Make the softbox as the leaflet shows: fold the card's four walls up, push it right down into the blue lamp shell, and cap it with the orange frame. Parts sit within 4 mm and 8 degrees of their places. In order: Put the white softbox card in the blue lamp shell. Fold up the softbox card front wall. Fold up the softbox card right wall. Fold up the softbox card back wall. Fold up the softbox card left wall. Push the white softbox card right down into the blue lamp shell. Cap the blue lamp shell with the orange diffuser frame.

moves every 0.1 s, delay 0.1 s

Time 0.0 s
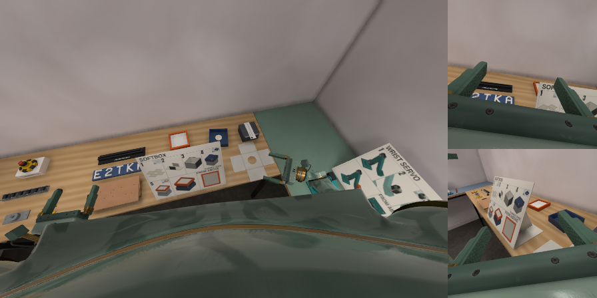C561 R550666323406511532531491595110e592608255 L375630283483512598599500517110e368555212 E494560

hold
B500500497
B501500490
B502499480
B503499470
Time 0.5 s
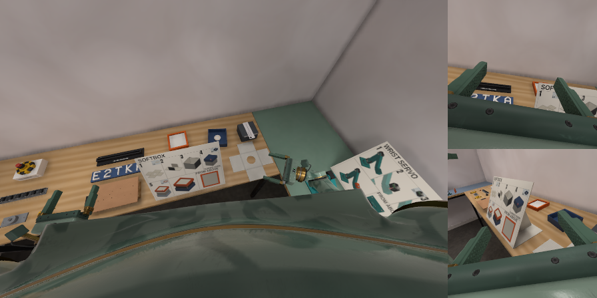C560 R550666323406511532531491595110e593608255 L375630283483512598599500517110e368555212 E494560

B503499460
B504499451
B505498442
B505498435
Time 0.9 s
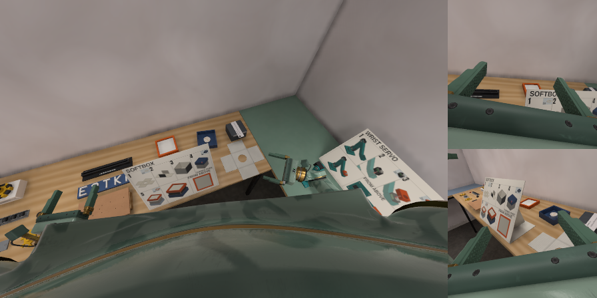C560 R550666323406511532531491595110e593608255 L375630283483512598599500517110e368555212 E494560

B506497429
B507497424
B507497420
B506497417
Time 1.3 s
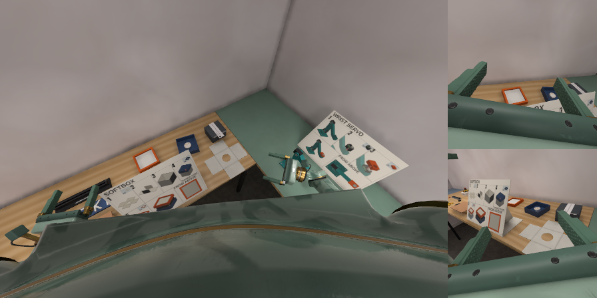C561 R550666323406511532531491595110e592608255 L375630283483512598599500517110e368555211 E494560

B507497415
B507498416
B507498418
B506497421
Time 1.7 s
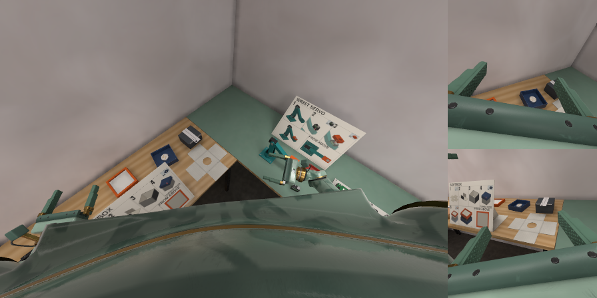C561 R550666323406511532531491595110e592608255 L375630283483512598599500517110e368555212 E494560

B506497425
B506498430
B506498437
B505498444
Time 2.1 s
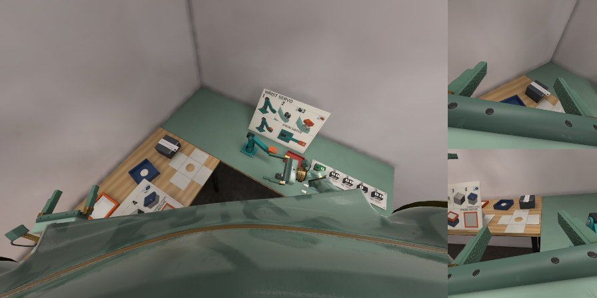C561 R550666323406511532531491595110e592608256 L375630283483512598599500517110e368555208 E494560

B504498452
B503499462
B502499472
B501499482
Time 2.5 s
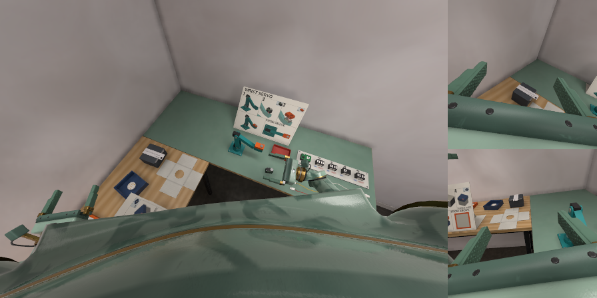C561 R550666323406511532531491595110e592608255 L375630283483512598599500517110e368555211 E494560

hold
hold
hold
B500500500 E507499
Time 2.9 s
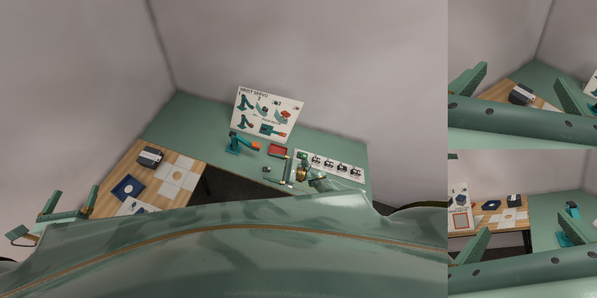C561 R550666323406511532531491595110e592608255 L375630283483512598599500517110e368555212 E494560

E527496
E558492
E593488
E623484
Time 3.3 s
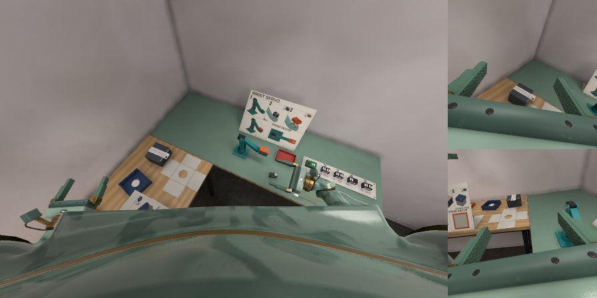C559 R566666312414511549548491587110e595609237 L387630305502512599600500498110e366556237 E505559

E643481
E652479
E649479
E635481
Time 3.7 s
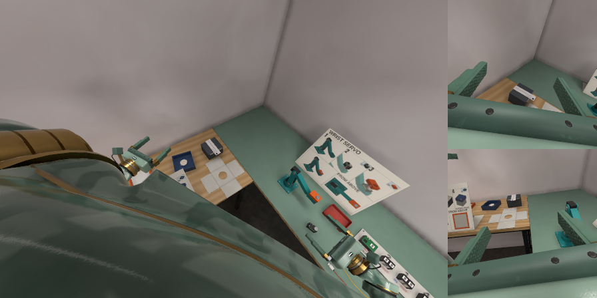C554 R601668252464511593593491537110e576610177 L458632361565512575576500435110e399557321 E544553

E609485
E574490
hold
hold
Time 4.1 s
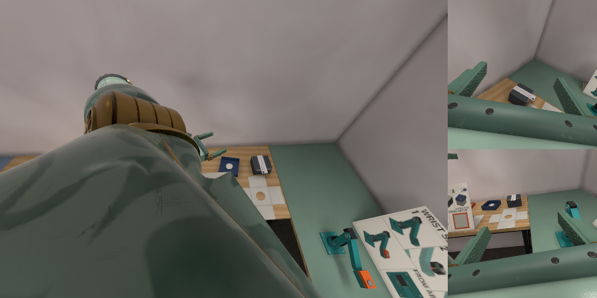C551 R602668221494511599599491507110e555611156 L499633368584512552553500415110e431558348 E562551

hold
hold
hold
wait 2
R499499506499499500460 L515501491502506503460
